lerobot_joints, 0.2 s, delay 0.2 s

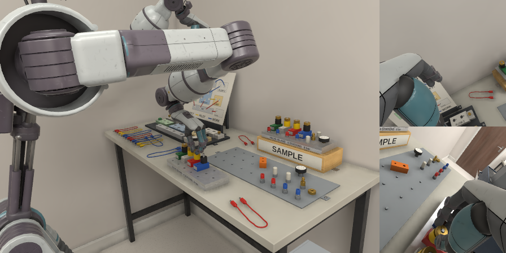R joints 106 12 -115 105 -96 106 -1, 554 -7 945, 1 -6 -100, 7 -100 6, 13, tips 21 41 153, 35 74 154, 9 75 154. L joints 91 35 -45 102 52 -105 45, 752 161 1325, 0 0 -100, -100 0 0, 119, tips 22 14 152, 30 -130 154, 6 -130 154. Torso joints 534. Camera -126 -869 1372, 58 76 -29, 78 -62 -7
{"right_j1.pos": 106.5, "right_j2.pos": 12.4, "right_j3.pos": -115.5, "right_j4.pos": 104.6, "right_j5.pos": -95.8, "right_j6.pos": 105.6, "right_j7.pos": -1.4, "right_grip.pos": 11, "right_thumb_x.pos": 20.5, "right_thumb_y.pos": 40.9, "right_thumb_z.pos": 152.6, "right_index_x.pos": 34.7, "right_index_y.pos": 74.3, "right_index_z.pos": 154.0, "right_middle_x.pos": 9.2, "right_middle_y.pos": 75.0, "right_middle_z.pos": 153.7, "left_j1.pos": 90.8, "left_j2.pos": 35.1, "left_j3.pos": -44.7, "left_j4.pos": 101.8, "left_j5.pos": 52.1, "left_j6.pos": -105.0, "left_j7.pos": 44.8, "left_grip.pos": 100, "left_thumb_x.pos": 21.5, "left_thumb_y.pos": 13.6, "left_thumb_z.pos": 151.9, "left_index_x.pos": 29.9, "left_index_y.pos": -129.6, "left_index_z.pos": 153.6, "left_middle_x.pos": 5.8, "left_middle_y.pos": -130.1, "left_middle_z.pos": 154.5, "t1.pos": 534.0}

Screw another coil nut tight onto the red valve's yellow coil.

{"right_j1.pos": 101.3, "right_j2.pos": 14.5, "right_j3.pos": -108.6, "right_j4.pos": 89.7, "right_j5.pos": -71.4, "right_j6.pos": 105.3, "right_j7.pos": 32.7, "right_grip.pos": 0, "right_thumb_x.pos": 24.4, "right_thumb_y.pos": 61.9, "right_thumb_z.pos": 145.6, "right_index_x.pos": 31.7, "right_index_y.pos": 64.5, "right_index_z.pos": 150.5, "right_middle_x.pos": 8.6, "right_middle_y.pos": 66.5, "right_middle_z.pos": 150.1, "left_j1.pos": 91.0, "left_j2.pos": 35.0, "left_j3.pos": -44.6, "left_j4.pos": 101.9, "left_j5.pos": 52.2, "left_j6.pos": -105.1, "left_j7.pos": 44.9, "left_grip.pos": 100, "left_thumb_x.pos": 21.5, "left_thumb_y.pos": 13.6, "left_thumb_z.pos": 151.9, "left_index_x.pos": 29.9, "left_index_y.pos": -129.6, "left_index_z.pos": 153.6, "left_middle_x.pos": 5.8, "left_middle_y.pos": -130.1, "left_middle_z.pos": 154.5, "t1.pos": 533.3}
